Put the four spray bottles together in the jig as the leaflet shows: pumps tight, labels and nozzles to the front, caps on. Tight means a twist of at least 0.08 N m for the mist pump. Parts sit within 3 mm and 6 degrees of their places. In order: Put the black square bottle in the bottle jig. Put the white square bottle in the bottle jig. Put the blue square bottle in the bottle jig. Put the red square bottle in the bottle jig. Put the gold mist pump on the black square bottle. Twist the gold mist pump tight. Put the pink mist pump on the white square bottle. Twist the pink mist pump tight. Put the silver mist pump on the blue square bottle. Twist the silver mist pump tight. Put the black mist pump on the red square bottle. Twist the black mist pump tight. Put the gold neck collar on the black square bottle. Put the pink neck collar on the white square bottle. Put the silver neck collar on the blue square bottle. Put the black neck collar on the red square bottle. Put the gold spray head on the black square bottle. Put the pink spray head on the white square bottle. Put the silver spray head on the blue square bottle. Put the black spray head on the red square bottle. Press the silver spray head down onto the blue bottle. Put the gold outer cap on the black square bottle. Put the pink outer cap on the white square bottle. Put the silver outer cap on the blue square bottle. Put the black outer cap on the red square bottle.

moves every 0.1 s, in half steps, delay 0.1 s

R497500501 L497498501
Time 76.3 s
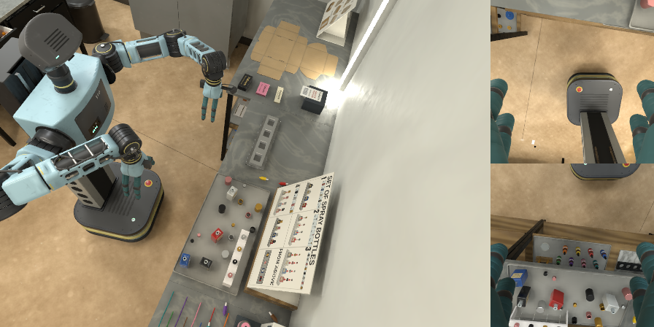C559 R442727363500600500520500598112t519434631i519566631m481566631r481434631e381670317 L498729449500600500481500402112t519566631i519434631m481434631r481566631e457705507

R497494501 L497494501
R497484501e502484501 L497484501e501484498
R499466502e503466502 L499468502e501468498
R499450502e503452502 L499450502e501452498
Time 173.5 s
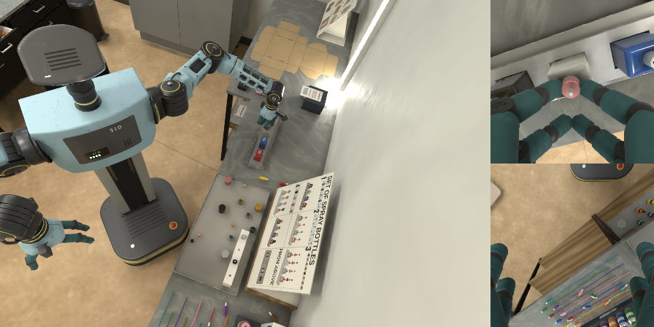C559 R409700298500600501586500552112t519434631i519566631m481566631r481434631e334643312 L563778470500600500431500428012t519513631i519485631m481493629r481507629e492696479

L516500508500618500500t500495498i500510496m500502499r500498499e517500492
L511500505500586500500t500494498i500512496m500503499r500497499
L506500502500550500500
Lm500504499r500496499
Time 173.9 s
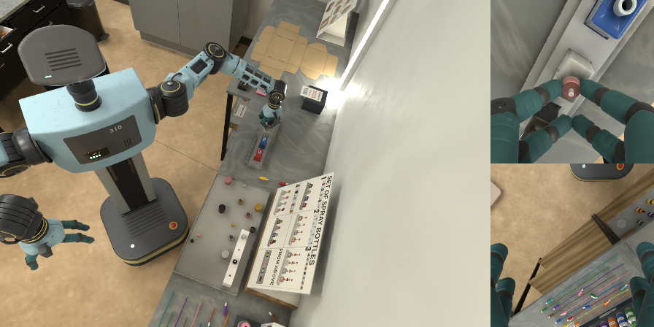C559 R410700298500600500586500552112t519434631i519566631m481566631r481434631e334643312 L565778471500600499401500483012t519513631i519485631m481493628r481507628e494696478

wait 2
Li500511496m500502499r500498499
Lt500496499i500508497r500499499
Lt500499500i500503500m500501500r500499500
L497498501t500501500i500499500m500499500r500501500
Lt500503500i500497500m500497500r500503500
L497496501502496501500t500505500i500495500m500495500r500505500
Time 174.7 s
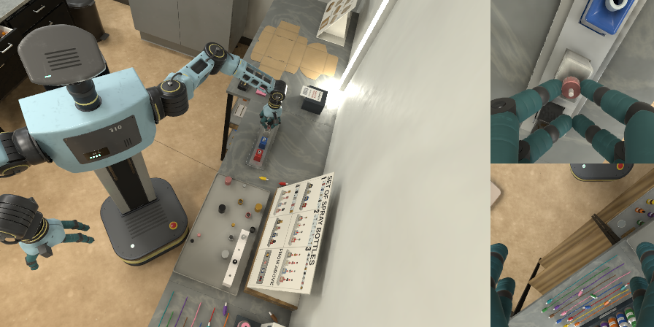C559 R410700298500600501586500552112t519434631i519566631m481566631r481434631e334643312 L566778471500600499401500489014t519514631i519484631m481493629r481507629e495696478

L494490498503472499500t500507500i500493499m500490501r500510501
L489480495501440498500t500505500i500496500m500490502r500510502e488496507
L484476492500404500500i500499500m500492502r500508502e482492510
L481478490500376500500m500495501r500505501e482494510
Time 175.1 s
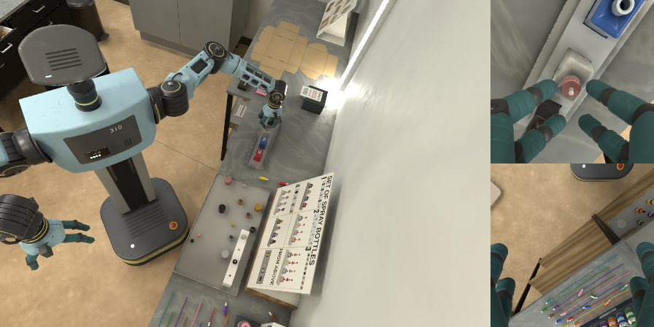C559 R410700298500600500586500552112t519434631i519566631m481566631r481434631e334643312 L565777471500600500403500475026t519520631i519478631m481485630r481516630e494695479

L481486485500362500500e483496508
L485492483500354500500m500498500e488502504
L489496481500352500500r500501500e492506502
L493498478500352500500e497502501
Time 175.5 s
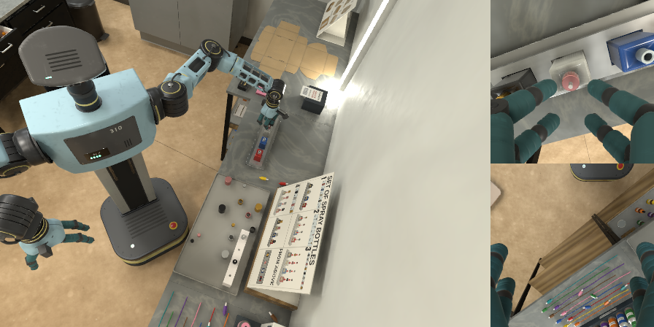C559 R410700298500600501586500552112t519434631i519566631m481566631r481434631e334643312 L562775469500600500447500415026t519521631i519479631m481480631r481520631e491694480

L497498476500352500500e504508498
L502498475500352500500e507504497
L507498478500352500500e511506495
L512500482500352500500e514508493
